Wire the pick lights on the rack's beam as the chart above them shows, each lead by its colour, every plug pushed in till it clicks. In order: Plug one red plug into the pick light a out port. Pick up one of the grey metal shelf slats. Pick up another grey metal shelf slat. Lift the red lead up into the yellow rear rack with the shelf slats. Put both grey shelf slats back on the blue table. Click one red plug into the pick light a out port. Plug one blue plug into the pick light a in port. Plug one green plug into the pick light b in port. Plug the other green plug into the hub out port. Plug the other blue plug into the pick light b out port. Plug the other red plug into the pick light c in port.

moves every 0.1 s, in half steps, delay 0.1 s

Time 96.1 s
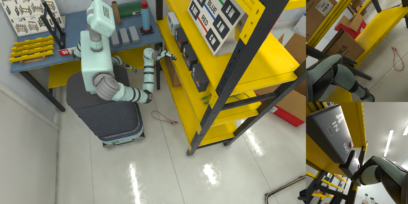C560 R520701446588521458507406467000t507541603i516536603m505537562e472745405 L430810512501600499403501477081t513510603i518411604m503410605e337741501

R477476516472510491500
R478476518473510493500
R479476519474510492500
R482478520474508492500e525472504
R483480519478508494500
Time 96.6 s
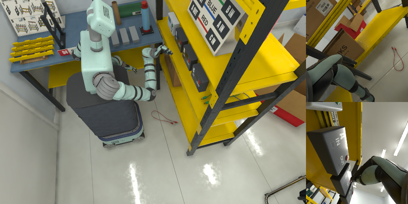C560 R514694451584501446497400493000t507541603i516536603m505537562e478740406 L430810512501600499403501477081t513510603i518411604m503410605e337741501

R487484514484506496500
R489488509488504495500
R492492502
R497494499
R499496498500500500500
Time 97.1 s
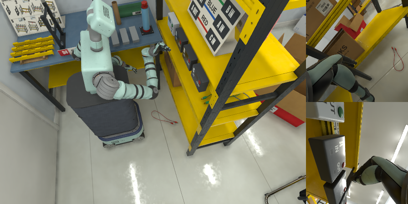C560 R511691455582492443494400505000t507541603i516536603m505537562e482735407 L430810512501600499403501477081t513510603i518411604m503410605e338741501

hold
hold
hold
hold
R498496497
hold
R498498497
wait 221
R499502491500498504500t506494502i499508503
R502510483502498511500t506485503i498517504
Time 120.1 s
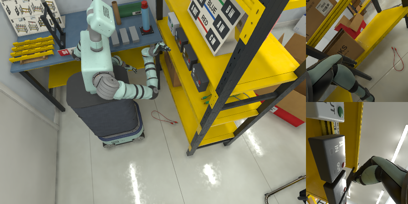C560 R511691454582492443494400505000t507541603i516536603m505537562e482735407 L430810512501600499403501477081t513510603i518411604m503410605e337741501

R503518477503496517500t505477502i497526503
R503524473503494521500t505476501i498525502
R503532466505492525500i499516498
R504538459505492529500
R505540458505492529500e481528463
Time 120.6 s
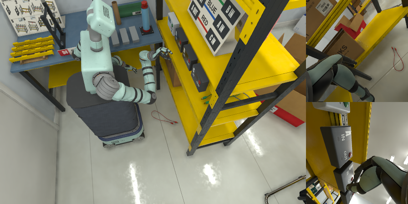C560 R513699447585511448514401503023t513515605i513564606m505536563e478741401 L430810512501600499403501477081t513510603i518411604m503410605e338741501

R505540460505492529500
R505540460506492531500
R503538461506492531500
R505538460505492532500
R506538459504492530500
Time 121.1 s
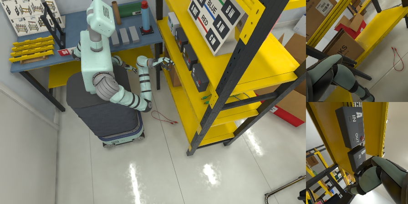C560 R514712436582538457542409500025t513513605i513566605m505536563e471749391 L430810512501600499403501477081t513510603i518411604m503410605e338741501

R505538460505492529500
R505536460506492531500e475516466
R505536460506492531500
R506538462505492529500
R506540462504492530500
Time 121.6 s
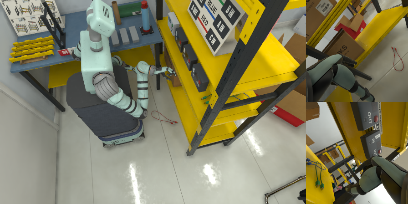C560 R516725426570563466567426500025t513513605i513566605m505536563e464755381 L430810512501600499403501477081t513510603i518411604m503410605e338741501

R505540460504492530500
R505540460506492531500
R504540463506492531500e476508470
R502540464505492529500
R502542464504492530500
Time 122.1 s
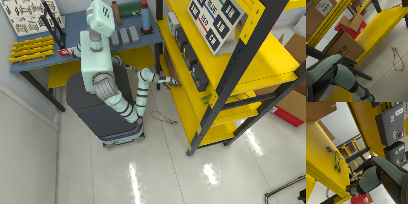C560 R517738416550583475586449504025t513513605i513566605m505536563e455758372 L430810512501600499403501477081t513510603i518411604m503410605e338741501

R502540464505492532500
R499538463506490531500e480502477
R493540465505490529500
R491542464504492530500
R489542465504492530500
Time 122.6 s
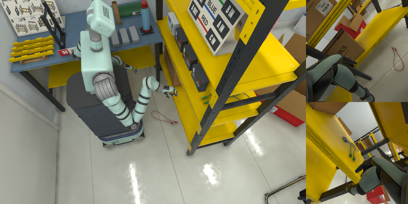C560 R516751406526595483596476510025t513513605i513566605m505536563e448759365 L430810512501600499403501477081t513510603i518411604m503410605e338741501

R484542465506492531500
R481542463506492531500e478500478
R478544462504492530500
R475544461504492530500
R474542464505490529500
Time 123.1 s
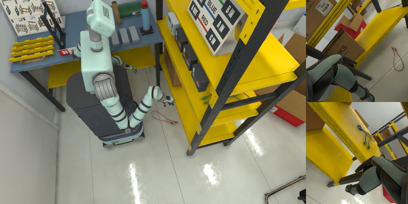C560 R511764396498599489598504518025t513513605i513566605m505536563e441760359 L430810512501600499403501477081t513510603i518411604m503410605e338741501

R475538468504492527500
R478534474502494524500
R483526480503496517500
R487516486503498512500
R492506493
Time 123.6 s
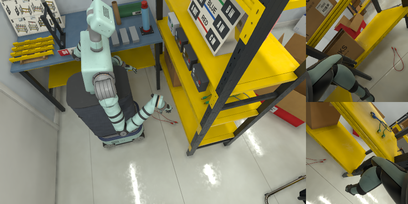C560 R504774389477597492594525524025t513513605i513566605m505536563e436759355 L430810512501600499403501477081t513510603i518411604m503410605e338741501

hold
R500496500500498500500
hold
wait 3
R498498501
R499498503
